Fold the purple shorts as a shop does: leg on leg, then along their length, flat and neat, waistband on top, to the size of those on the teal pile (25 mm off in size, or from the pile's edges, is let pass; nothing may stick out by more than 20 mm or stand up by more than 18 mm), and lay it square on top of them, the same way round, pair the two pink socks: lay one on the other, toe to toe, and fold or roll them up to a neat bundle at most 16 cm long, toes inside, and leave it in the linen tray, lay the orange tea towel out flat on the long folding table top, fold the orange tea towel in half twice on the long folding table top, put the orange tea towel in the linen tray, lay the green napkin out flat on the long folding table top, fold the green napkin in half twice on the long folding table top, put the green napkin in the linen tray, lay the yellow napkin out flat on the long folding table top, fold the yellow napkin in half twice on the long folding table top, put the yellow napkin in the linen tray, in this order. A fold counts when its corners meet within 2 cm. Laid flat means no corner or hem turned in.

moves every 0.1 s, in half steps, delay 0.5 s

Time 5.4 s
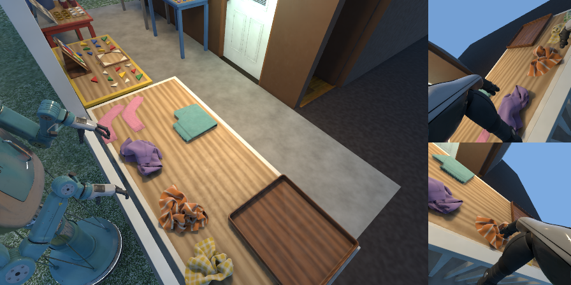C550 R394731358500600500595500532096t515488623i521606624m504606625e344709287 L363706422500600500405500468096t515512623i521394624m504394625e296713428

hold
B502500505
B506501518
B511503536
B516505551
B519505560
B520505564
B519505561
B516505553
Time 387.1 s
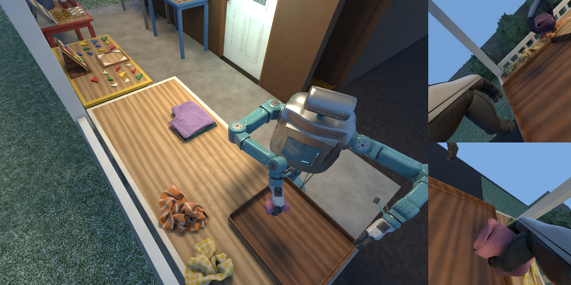C550 R580748356500600495500495400026t515526624i521567626m504567625e537712442 L668749320476596483578529556054t515488625i521419625m504419625e756717383

B501507502
B500506502
B500505502
B500505502
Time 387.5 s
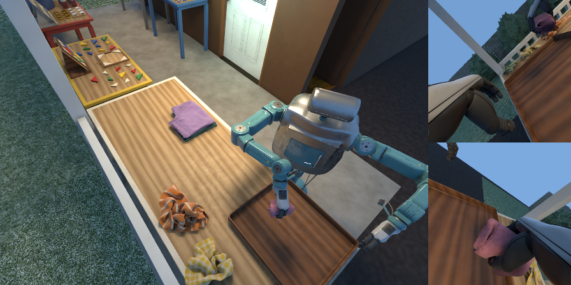C550 R584748353500600495501495400026t515526624i521567626m504567625e540712438 L672749318476596483577529556054t515488625i521419625m504419625e760717382

B501504502
B501504501
B500503501
B500503501
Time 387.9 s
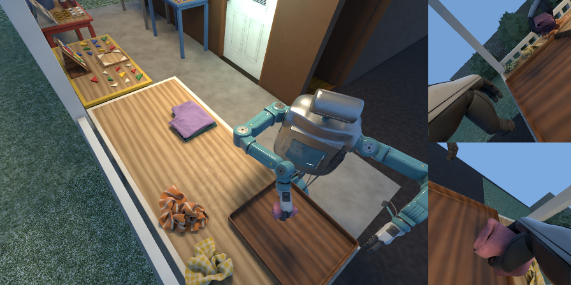C550 R587748351500600495501495400026t515526624i521567626m504567625e542712436 L676749317476596483577529557054t515488625i521419625m504419625e763717381

hold
B500501500
B500501500
hold
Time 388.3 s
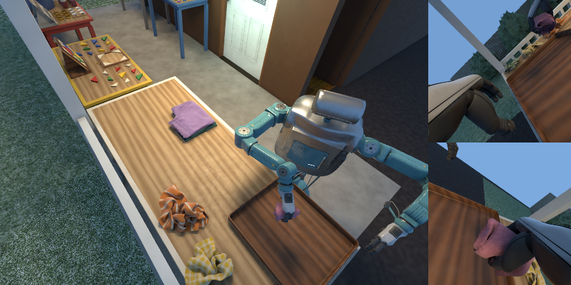C550 R588748350500600495502495400026t515526624i521567626m504567625e544712434 L677749316476596483577529557054t515488625i521419625m504419625e765717381

hold
hold
hold
R484504501500506500500
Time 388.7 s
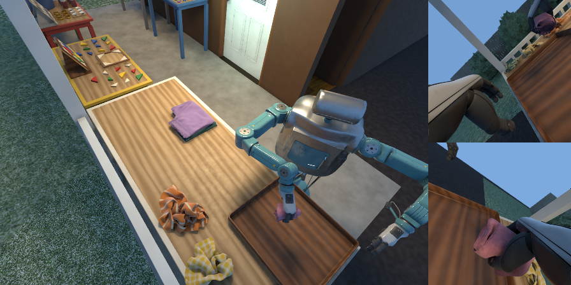C550 R589748350500600495502495400026t515526624i521567626m504567625e544712434 L678749315476596482576529557054t515488625i521419625m504419625e765717380

R466510502500514500500
R450518503502522501500
R442526504503526500500
R438530503503528500500
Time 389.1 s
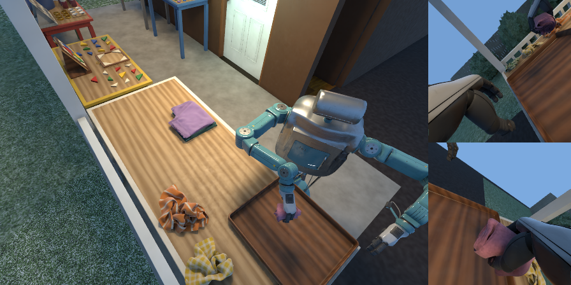C550 R589748349500600495502495400026t515526624i521567626m504567625e545712434 L678749315476596482576529557054t515488625i521419625m504419625e765717380

R439534504500528500500
R446538505502530501500
R452542504502530501500
R454546505502528501500
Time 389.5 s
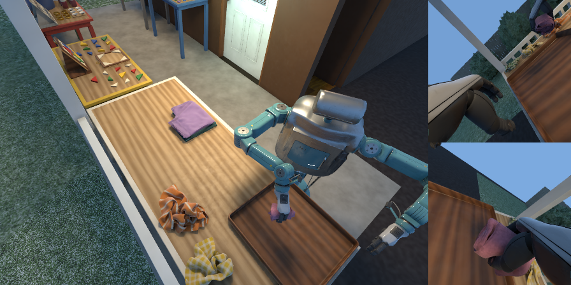C550 R580751350500600496488496401026t515526624i521567626m504567625e542714437 L678749315476596482576529557054t515488625i521419625m504419625e766717380

R452552507500528500500e493518510
R458558506500528500500
R468562503500526500500
R483564502500518500500
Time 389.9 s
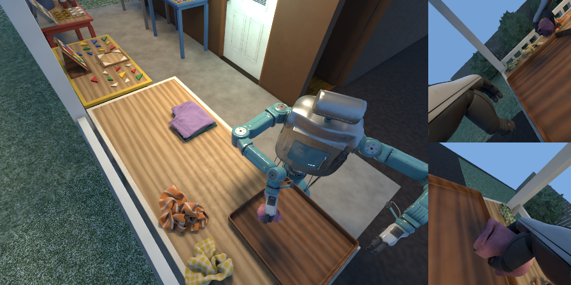C550 R569759351499600497468497405026t515526624i521567626m504567625e540718439 L678749315476596482576529557054t515488625i521419625m504419625e766717380

R493564502500510500500
R497552500
R498538499
R500520500500500500500
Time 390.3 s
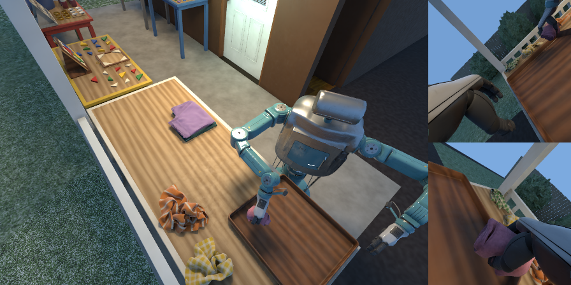C550 R560771352499600498450497414026t515526624i521567626m504567625e539723440 L678749315476596482576529557054t515488625i521419625m504419625e766717380

hold
hold
hold
hold
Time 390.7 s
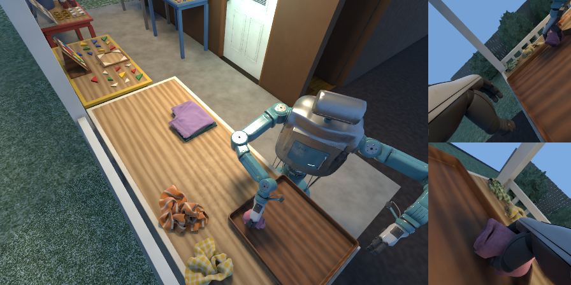C550 R559782352499600498446497416026t515526624i521567626m504567625e540728440 L678749315476596482576529557054t515488625i521419625m504419625e766717380

R500504500
R500508500
R500512500e502498497
R500512497
R501510498
R500512500
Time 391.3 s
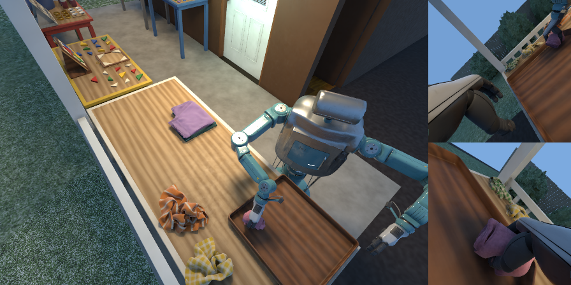C550 R559783352499600498446498416026t515526624i521567626m504567625e541729440 L678749315476596482576529557054t515488625i521419625m504419625e766717380

R500512500500502500500
R501512498
R501512498
R500500500t501501500
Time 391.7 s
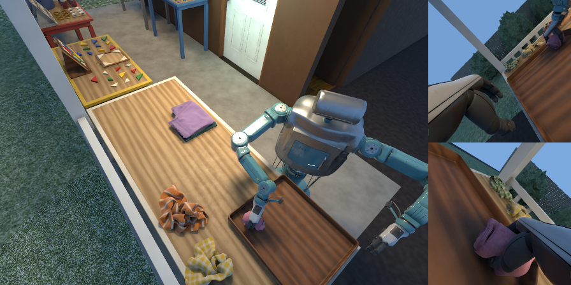C550 R559785352499600498446498416026t515526624i521567626m504567625e541729440 L678749315476596482576529557054t515488625i521419625m504419625e766717380

R499500502
hold
hold
hold
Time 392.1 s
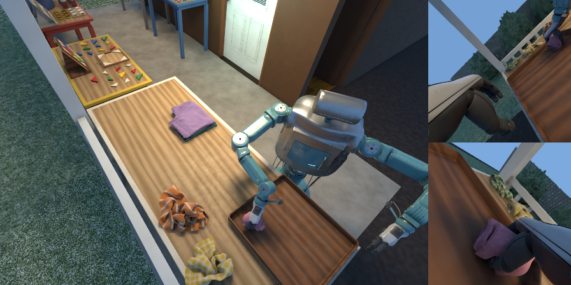C550 R559787352499600498445497416026t514526624i521567626m504567625e542730440 L678749315476596482576529557054t515488625i521419625m504419625e766717380

hold
Rt500498501i500502501m500503501
Rt500485502i500515502m500516502
Rt500471501i500528501m500529501
Rt501472500i500529499
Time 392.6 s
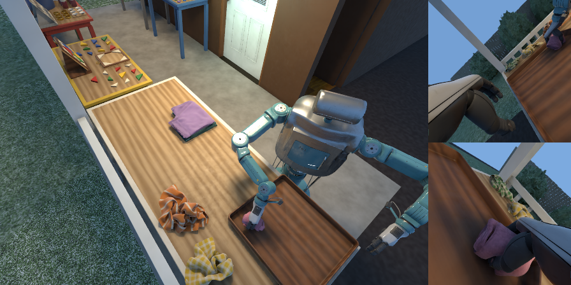C550 R559787352499600498445498416026t515526624i521567626m504567625e541730440 L678749315476596482576529557054t515488625i521419625m504419625e766717380

Rt501474496i500520497m500519498
Rt501482495m500512498
Rt500491497m500509498
Rt499500500i500503499m500502500
Rt500504502
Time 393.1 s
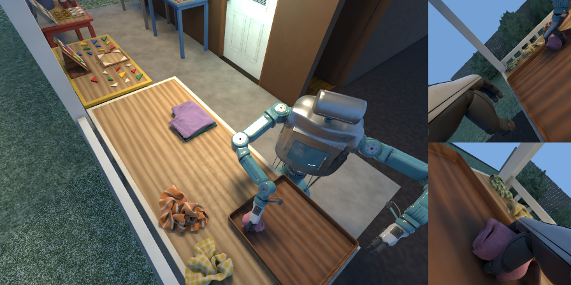C550 R559787352499600498445498416077t515502626i522594627m504592627e541730440 L678749315476596482576529557054t515488625i521419625m504419625e766717380

hold
Rt500503501m500499500
Rm500499500
Rt500507502i500499500m500497500
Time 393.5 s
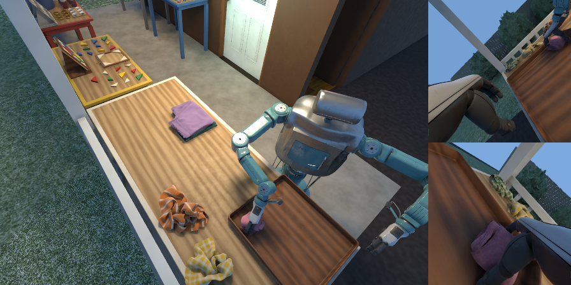C550 R559787352499600498445498416096t515487623i521599626m504604625e541730440 L678749315476596482576529557054t515488625i521419625m504419625e766717380

Rt500511503i500496501m500495501
Rt500509502i500498501
Rt500503500i500502499m500498500
Rt500498500i500504499m500501500
Rt500497499m500500499
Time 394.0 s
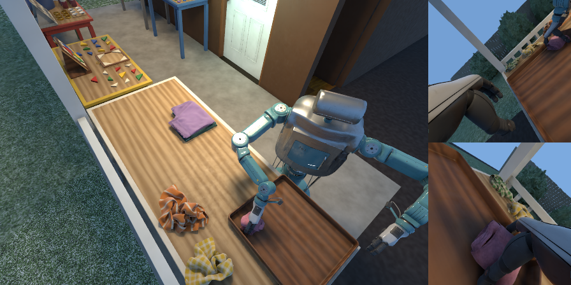C550 R559787352499600498445498416095t515492624i521599626m504602625e541730440 L678749315476596482576529557054t515488625i521419625m504419625e766717380

Rt500497499
hold
Rt500498499
Ri500500499
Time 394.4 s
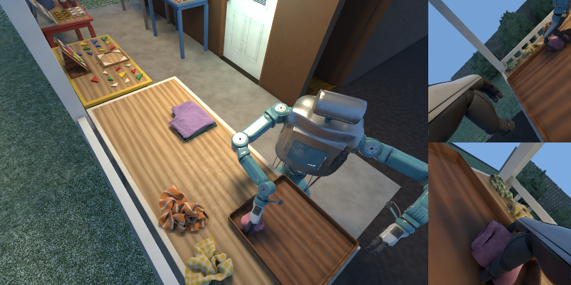C550 R559787352499600498445498416083t515500626i521596627m504598626e541730440 L678749315476596482576529557054t515488625i521419625m504419625e766717380

hold
Ri500500499
R500494500m500499500
R500478500t500501500
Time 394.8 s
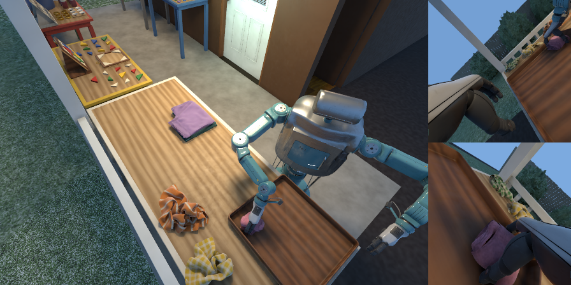C550 R559787352499600498445498416087t515497625i521599626m504598625e541730440 L678749315476596482576529557054t515488625i521419625m504419625e766717380

R500460500i500499500
R501444498500498500500t500499500i500501500m500501500
R503436500t500495500i500504500m500505500
R503438500
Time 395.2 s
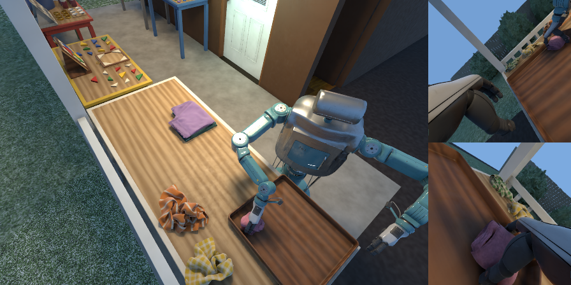C550 R559787352499600498445498416088t515496624i521598626m504598625e541730440 L678749315476596482576529557054t515488625i521419625m504419625e766717380

R500444503502502501500e497466498
R496450505498504503500
R489456512495508504500
R478460519494508505500
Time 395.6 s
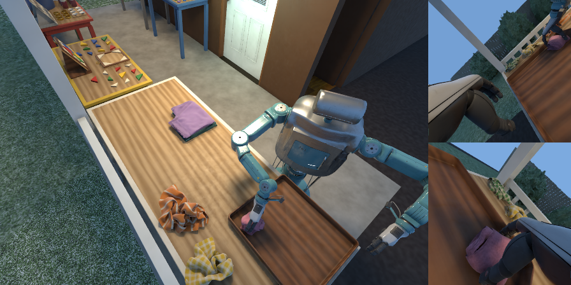C550 R559778352499600498446498416088t515496624i521599625m504598625e540725440 L678749315476596482576529557054t515488625i521419625m504419625e766717380

R470460527494510505500
R459464537494510505500
R451468545495510504500
R445470553495508504500
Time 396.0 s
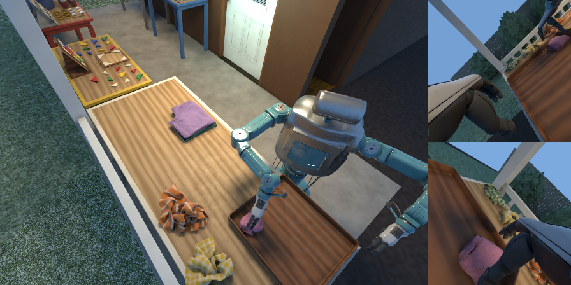C550 R559766353497600497444496417096t515492624i521602625m504602625e539720441 L678749315476596483576529557054t515488625i521419625m504419625e766717380

R446474552495508504500e471486558
R456484542496506505500
R472492527498504503500
R486496512
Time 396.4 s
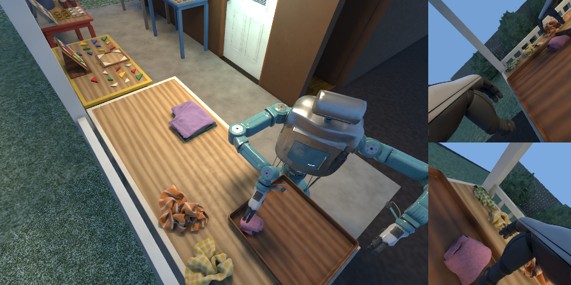C550 R551758359493599492439490422096t515492624i521602625m504602625e534717449 L678749315476596483576529557054t515488625i521419625m504419625e766717380

hold
hold
hold
R484498515t500505500i500497500m500495500
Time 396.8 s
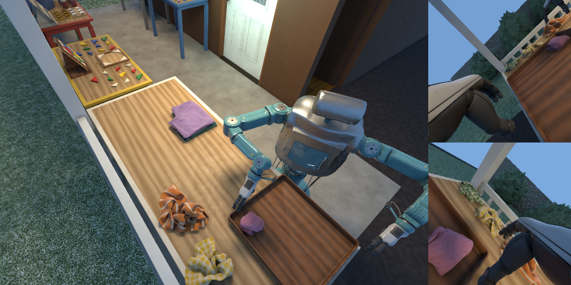C550 R541754369490599489435485425096t515492624i521602625m504602625e529716459 L678749315476596483576529557054t515488625i521419625m504419625e766717380

R464494531499498502500t500510500i500491500m500489500
R441490545499496502500t500512500i500489500m500487500
R426488552499494502500t500511500i500490500m500487501
R419488557497494500500t500512500i500490500m500488501e487494588
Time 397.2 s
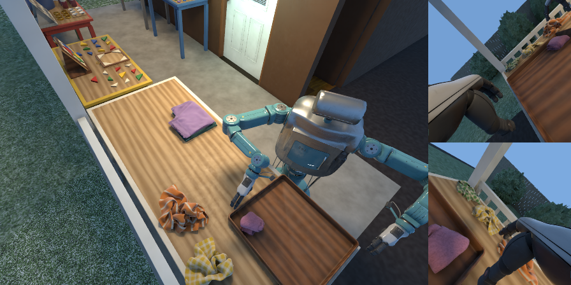C550 R540753369490599489435485426096t515492624i521602625m504602625e529716459 L678749315476596482576529557054t515488625i521419625m504419625e766717380

R418490559497494500500t500512500i500490500m500488500
R418492559498496503500t500511500i500490500m500488500
R418498559498496503500t500510500i500489500m500494500
R417500557499494502500t500502500i500495500m500496500
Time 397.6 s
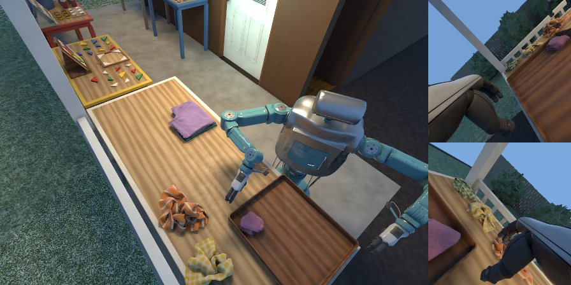C550 R529752378489599488437484424070t516504625i521590626m504588625e526716472 L678749315476596483576529557054t515488625i521419625m504419625e766717380

R417500557499494502500t500503500i500495500
R417502553497492500500t500501499i500497499m500498499
R419506551498488499500t500506499i500494499m500497499
R416510552500484500500t500501500i500498500m500499500
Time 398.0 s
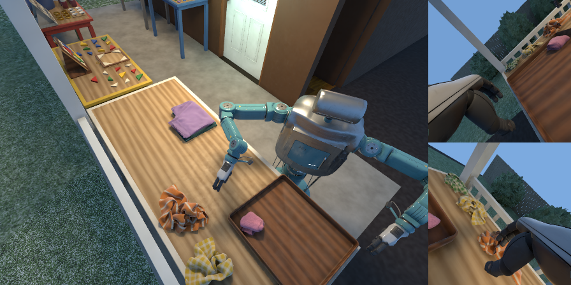C550 R512750390488598485440481422043t515518625i521577626m504574626e525715489 L678749315476596483576529557054t515488625i521419625m504419625e766717380

R416514552500484500500t500504500i500497500m500498500
R416516552499484502500t500499500i500502500m500501500
R415520549500484503500m500501500
R417524547502486501500
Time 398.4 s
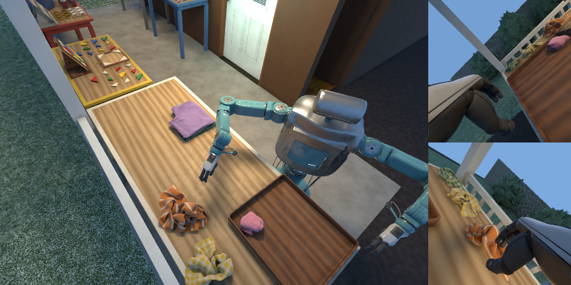C550 R495751401489598484445480419036t516521624i521571625m504572625e526716500 L678749315476596483576529557054t515488625i521419625m504419625e766717380

R420524543500486500500
R435520533500488500500
R454516525500490503500e494500478
R478508513
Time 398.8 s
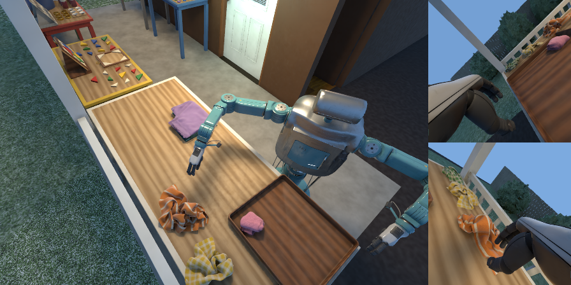C550 R477754412491598482455480413034t516522624i521571625m504572625e527716504 L678749315476596482576529557054t515488625i521419625m504419625e766717380

hold
R499500502500500500500
hold
hold
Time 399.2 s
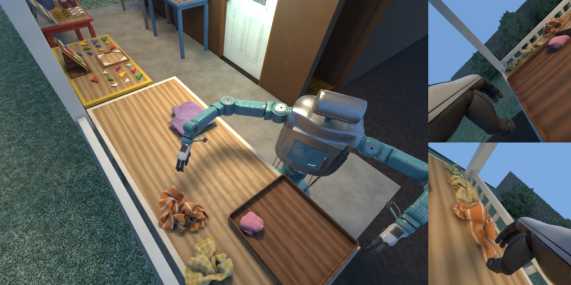C550 R464758419493598482463480409036t515522624i521572625m504572625e526718500 L678749315476596482576529557054t515488625i521419625m504419625e766717380

hold
hold
R499500504 B499499502
R498500509500502500500 B499497505
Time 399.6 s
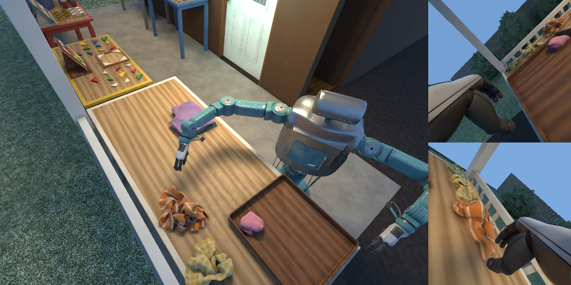C550 R463759420492598481464480409036t515522624i521572625m504572625e526718499 L678749315476596482576529557054t515488625i521419625m504419625e766717380

R499500514500504500500 B498496507
R500502517500504500500 B497495509
R500500520500504500500 B496494512
R498500526501506498500 B496492514
R498500529501508498500 B496491516
R498500533500508500500 B495491517
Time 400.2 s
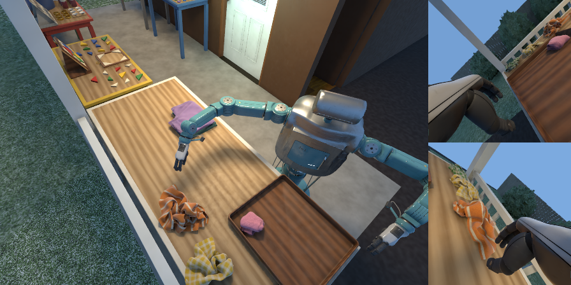C550 R463758420492598481464480409036t515522624i521572625m504572625e525717500 L679749316477596482576529558054t515488625i521419625m504419625e766717383

R499500534500508500500 B494490519
R497500538500508500500 B494489520
R495500539500508500500 B494488521
R497502540500508500500 B494488522
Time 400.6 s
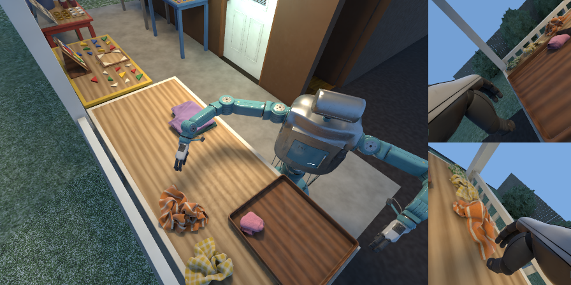C550 R463759420493598482464480409036t515522624i521572625m504572625e523717502 L684749320477596481574529561054t515488625i521419625m504419625e768717390

R499500542500510500500 B494487523
R497500543500510500500 B493487524
R496500542500510500500 B493487524
R497500543500510500500 B493488523
